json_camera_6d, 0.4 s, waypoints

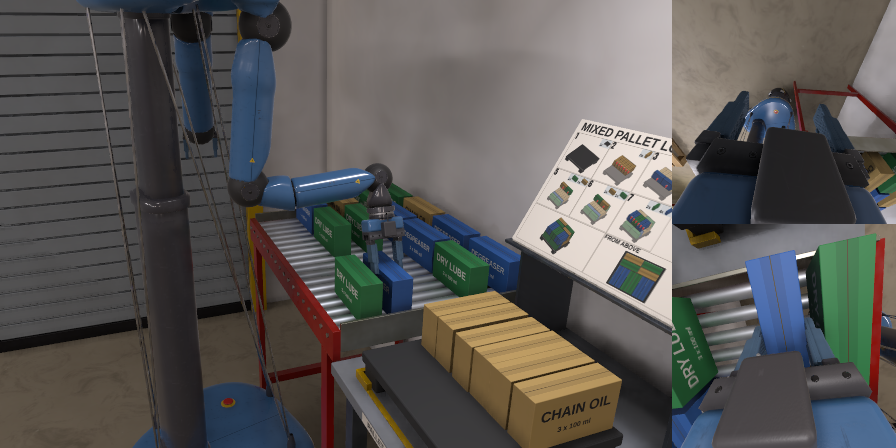R 127 108 1441, 11 99 2, -94 11 -33, 55. L -509 -264 2184, -1 94 34, 97 -8 24, 94. Base. Camera 687, 1 -94 -34
{"right": {"position": [0.127, 0.108, 1.441], "rotation": [0.331, -0.016, -0.943, -0.937, 0.107, -0.331], "gripper": 0.055}, "left": {"position": [-0.509, -0.264, 2.184], "rotation": [-0.249, -0.333, 0.909, 0.968, -0.077, 0.238], "gripper": 0.094}, "base": [0.000, 0.000, 0.000]}

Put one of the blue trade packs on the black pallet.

{"right": {"position": [0.130, 0.049, 1.410], "rotation": [0.323, -0.018, -0.946, -0.939, 0.122, -0.323], "gripper": 0.045}, "left": {"position": [-0.509, -0.264, 2.184], "rotation": [-0.249, -0.333, 0.909, 0.968, -0.077, 0.238], "gripper": 0.094}, "base": [0.000, 0.000, 0.000]}
